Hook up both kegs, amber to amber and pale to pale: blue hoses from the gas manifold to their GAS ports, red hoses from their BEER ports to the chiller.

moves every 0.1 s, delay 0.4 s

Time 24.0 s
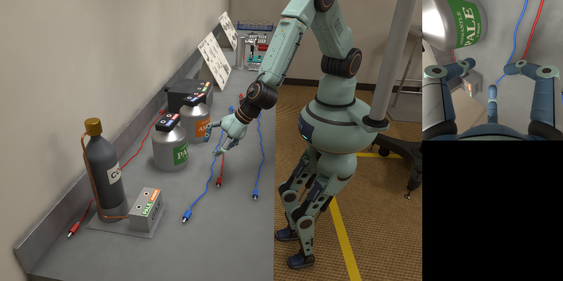C532 R501642467442581507565552445049t500460642i524514633m474515634e576525499

R516499552497513503500t500505500
R514501553498514500500t500505500
R511502553498514498500t500503500
R509504555499515495500t500503499i496498498m504498498
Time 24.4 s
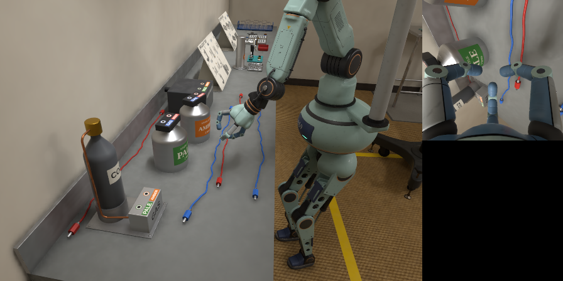C532 R508642489437577512550552431031t500473632i519511633m481511632e578519507

R507504554501516493500t500501500i498499499m502499499
R505505554502517492500t500503498i495497497m505497497
R504506556503517491500t500501501i502501501m498501501
R503506556504517489500
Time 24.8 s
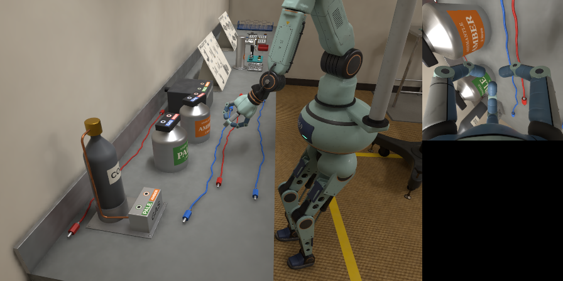C532 R514643513440577521535549420026t500478632i518510632m482510633e579515516

R503506557505518488500
R503507557506518489500
R503508557507518489500
R503508558508517489500
